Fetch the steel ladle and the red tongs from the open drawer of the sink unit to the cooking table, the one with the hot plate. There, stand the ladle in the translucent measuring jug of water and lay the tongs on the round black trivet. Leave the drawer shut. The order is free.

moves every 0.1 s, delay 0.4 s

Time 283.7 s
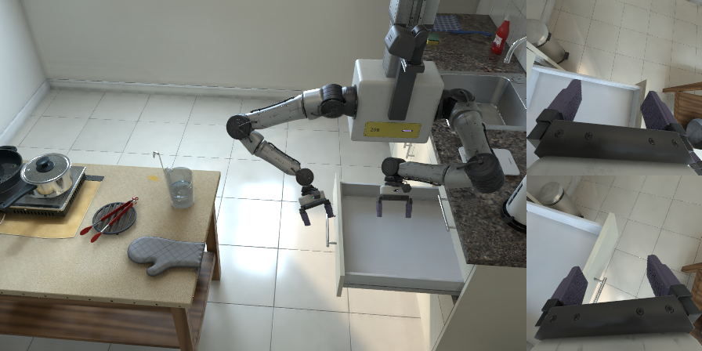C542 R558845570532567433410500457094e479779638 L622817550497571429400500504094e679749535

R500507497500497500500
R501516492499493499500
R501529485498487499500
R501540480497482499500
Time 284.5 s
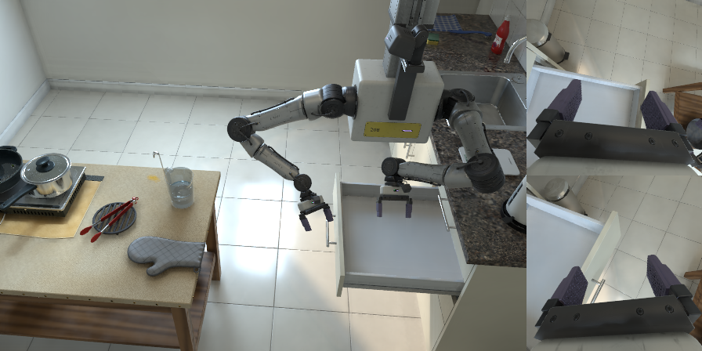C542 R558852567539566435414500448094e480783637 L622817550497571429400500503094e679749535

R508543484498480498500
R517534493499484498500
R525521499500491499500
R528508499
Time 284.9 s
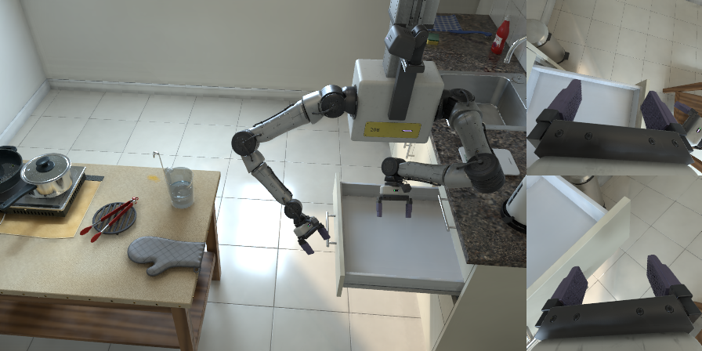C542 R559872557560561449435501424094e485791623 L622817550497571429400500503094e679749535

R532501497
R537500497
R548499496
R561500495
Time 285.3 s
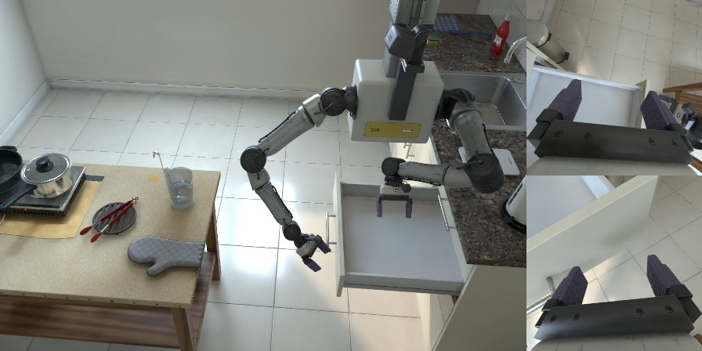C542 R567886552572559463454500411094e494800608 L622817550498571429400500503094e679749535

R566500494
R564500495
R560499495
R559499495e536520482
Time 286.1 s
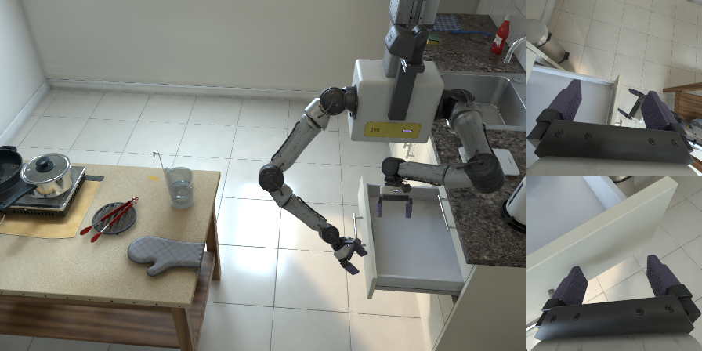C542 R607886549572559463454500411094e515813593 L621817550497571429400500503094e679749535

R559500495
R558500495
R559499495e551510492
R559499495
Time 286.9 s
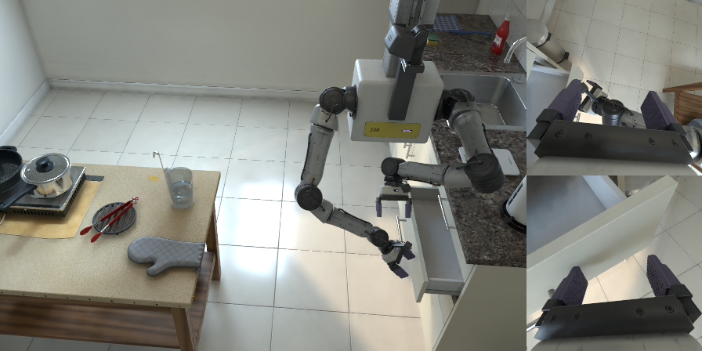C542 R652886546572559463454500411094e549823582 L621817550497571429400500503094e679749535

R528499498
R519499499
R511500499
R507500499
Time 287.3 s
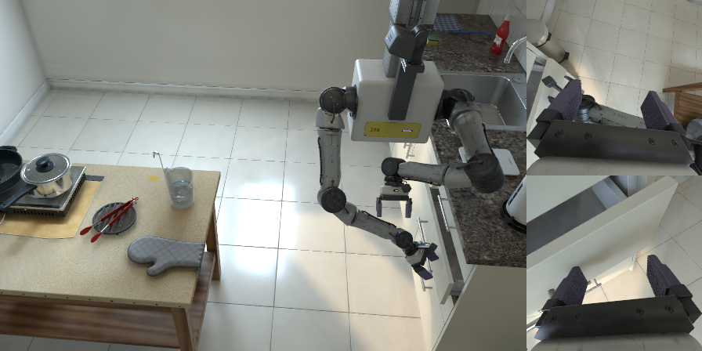C542 R677886544572559463454500411094e575823580 L622817550498571429400500503094e679749535

R503500499
hold
hold
hold
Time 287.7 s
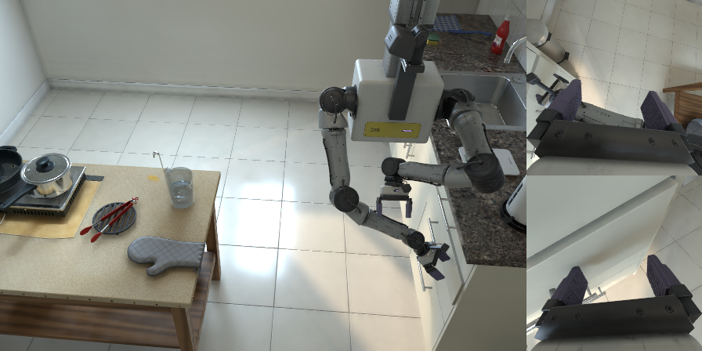C542 R685886543572559463454500411094e581823580 L622817550498571429400500503094e679749535

hold
R495499501
R488496501
R477493502
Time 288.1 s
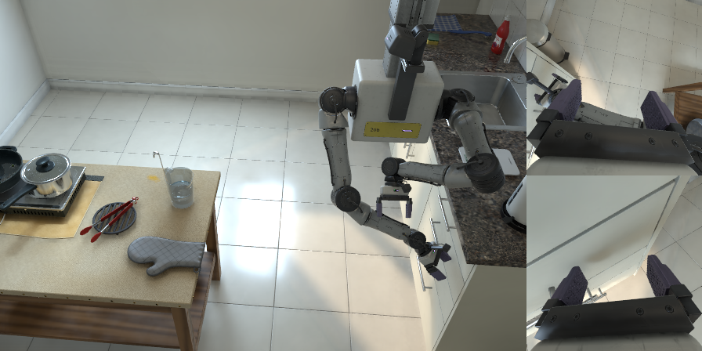C542 R685886543572559463454500411094e582822580 L622817550497571429400500504094e679749535

R467490502
R459487503e453500498
R456486503
R458486504
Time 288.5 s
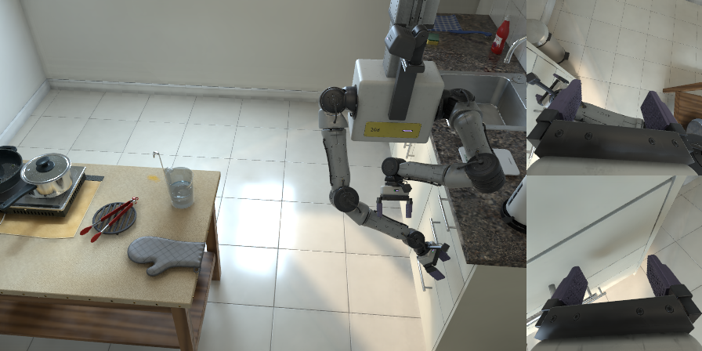C542 R683885543572559463454500411094e579822580 L622817550497571429400500503094e679749535

R464488503
R474491502
R484495501
R493497501
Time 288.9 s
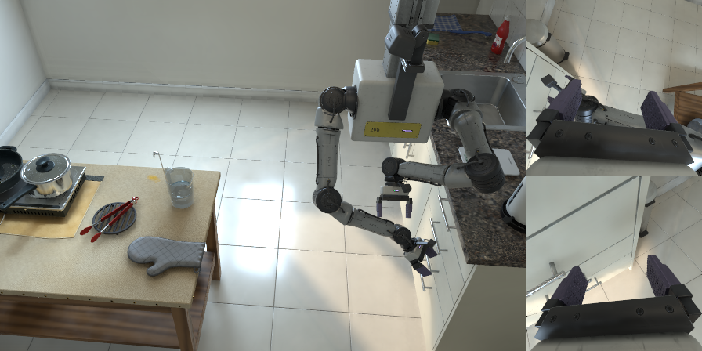C542 R665880545572559463454500411094e556821578 L622817550497571429400500504094e679749535

hold
hold
hold
hold
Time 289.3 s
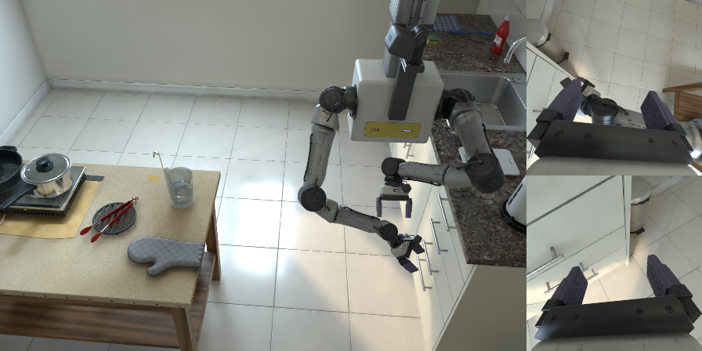C542 R656877545572559463454500411094e548820578 L622817550497571429400500504094e679749535

hold
hold
hold
hold
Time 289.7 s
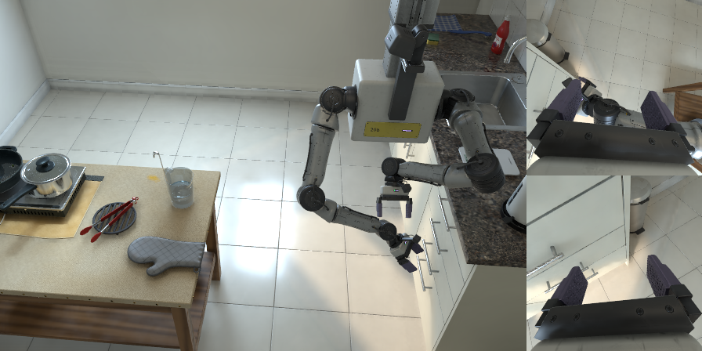C542 R655876545572559463454500411094e547819578 L622817550497571429400500503094e679749535

hold
hold
hold
hold
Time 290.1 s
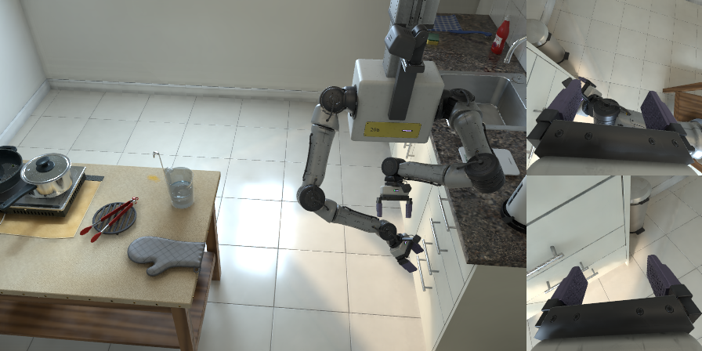C542 R655876545572559463454500411094e547819578 L622817550497571429400500503094e679749535

hold
hold
hold
hold
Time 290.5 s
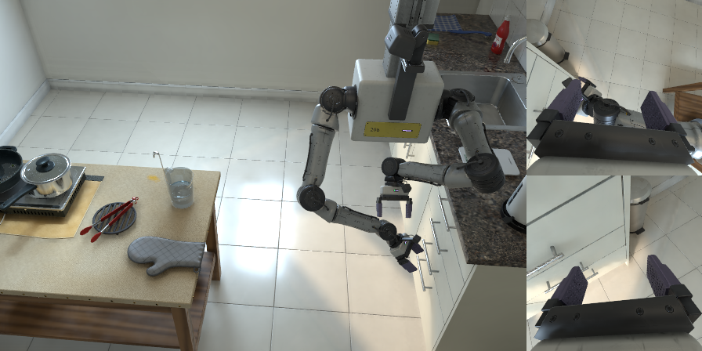C542 R655876545572559463454500411094e547819578 L622817550497571429400500504094e679749535

hold
hold
hold
hold
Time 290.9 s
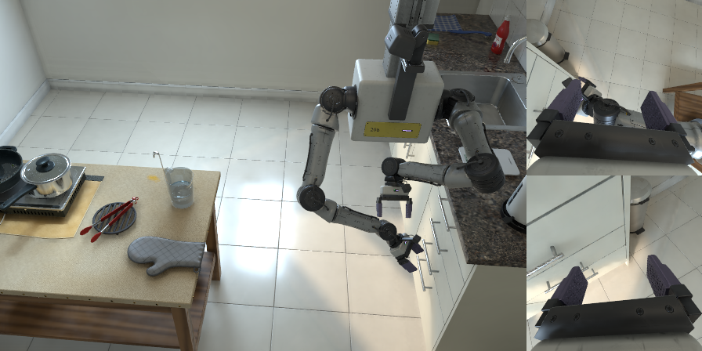C542 R655876545572559463454500411094e547819578 L622817550497571429400500504094e679749535

done
